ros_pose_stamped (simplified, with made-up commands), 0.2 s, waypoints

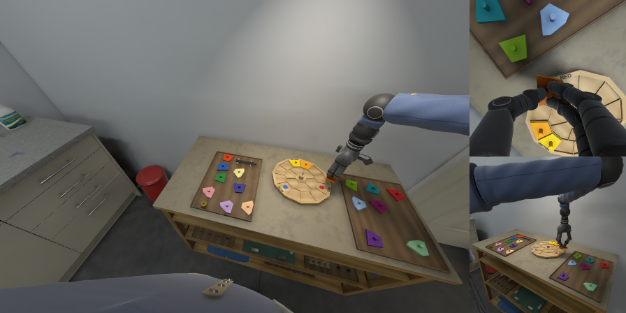R 770 -269 93, 0 0 -100, -87 50 0, 0, tips 0 -14 175, 15 9 177, -15 8 177. Base. Camera 134 22 704, 66 25 -70, 35 -94 -1
pose: {position: {x: 0.7705, y: -0.2686, z: 0.0929}, orientation: {x: 0.501, y: -0.866, z: 0.001, w: 0.002}}
gripper: {position: 0.0003}
thumb: {thumb_x: 0.0000, thumb_y: -0.0142, thumb_z: 0.1751}
index: {index_x: 0.0152, index_y: 0.0089, index_z: 0.1771}
middle: {middle_x: -0.0152, middle_y: 0.0083, middle_z: 0.1768}
base: {forward: 0.0000, left: 0.0000, turn_left: 0.000}

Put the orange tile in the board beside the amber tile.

pose: {position: {x: 0.8255, y: -0.2160, z: 0.0829}, orientation: {x: 0.402, y: -0.916, z: 0.000, w: -0.002}}
gripper: {position: 0.0000}
thumb: {thumb_x: 0.0000, thumb_y: -0.0130, thumb_z: 0.1748}
index: {index_x: 0.0152, index_y: 0.0068, index_z: 0.1764}
middle: {middle_x: -0.0152, middle_y: 0.0078, middle_z: 0.1778}
base: {forward: -0.0003, left: -0.0002, turn_left: 0.000}
